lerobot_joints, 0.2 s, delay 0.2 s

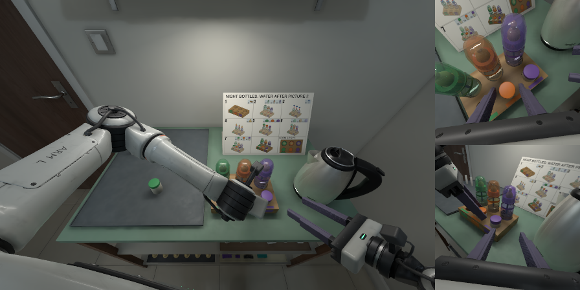R joints 47 87 -94 131 -57 -10 -64, 395 -199 90, 63 61 -47, 69 -72 -1, 63. L joints 82 13 -107 117 -136 79 97, 408 -27 62, 48 -14 -87, -29 -96 0, 60. Torso joints 383. Base. Head 12 44. Camera 150 17 556, 70 15 -69, 21 -98 0
{"right_j1.pos": 46.8, "right_j2.pos": 87.0, "right_j3.pos": -94.1, "right_j4.pos": 130.8, "right_j5.pos": -57.3, "right_j6.pos": -10.1, "right_j7.pos": -63.6, "right_grip.pos": 49, "left_j1.pos": 82.2, "left_j2.pos": 13.0, "left_j3.pos": -107.4, "left_j4.pos": 117.3, "left_j5.pos": -136.4, "left_j6.pos": 79.1, "left_j7.pos": 97.2, "left_grip.pos": 47, "t1.pos": 383.2, "forward.pos": 0.0, "left.pos": 0.0, "turn_left.pos": 0.0, "pan.pos": 11.9, "tilt.pos": 44.0}

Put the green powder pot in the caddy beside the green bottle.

{"right_j1.pos": 46.8, "right_j2.pos": 87.0, "right_j3.pos": -94.1, "right_j4.pos": 130.8, "right_j5.pos": -57.0, "right_j6.pos": -10.2, "right_j7.pos": -63.9, "right_grip.pos": 49, "left_j1.pos": 85.4, "left_j2.pos": 17.1, "left_j3.pos": -104.4, "left_j4.pos": 124.1, "left_j5.pos": -132.5, "left_j6.pos": 82.2, "left_j7.pos": 96.9, "left_grip.pos": 47, "t1.pos": 383.1, "forward.pos": 0.0, "left.pos": 0.0, "turn_left.pos": 0.0, "pan.pos": 11.8, "tilt.pos": 44.0}
